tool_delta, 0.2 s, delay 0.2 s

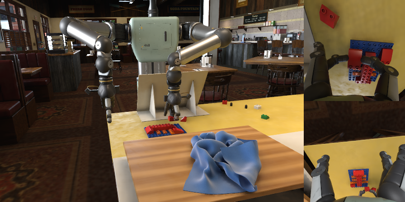R -211 328 996, 0 100 0, -21 0 98, 126, tips 0 -76 145, 23 102 129, 0 73 147, -23 102 129. L 104 408 1126, -1 100 -2, 22 -1 -97, 26, tips 0 24 128, 23 -84 143, 0 -20 131, -23 -89 140. Base. Camera 450, -1 26 97, 100 3 0

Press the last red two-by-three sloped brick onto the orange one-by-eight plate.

R499500500500500500500t500501500i500500500m500500500r500500500 L500501509500500501485t500495498i500495497m500509497r500499499 B500500500
